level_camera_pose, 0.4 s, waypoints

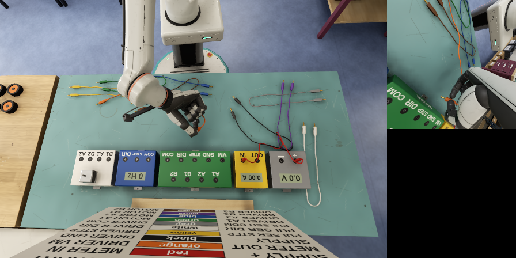R -15 686 225, 56 63 -55, 14 58 80, 0, tips 24 53 156, 26 79 156, 10 64 89, -15 61 79, -31 60 72. Base. Camera 774, -4 95 32, 100 5 0
R496671306556563445514558580000t500500500i500500500m500500500r500500500l500500500 B500500500

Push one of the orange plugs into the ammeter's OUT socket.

R515671305565550443527555579000t502512494i502490494l501500500
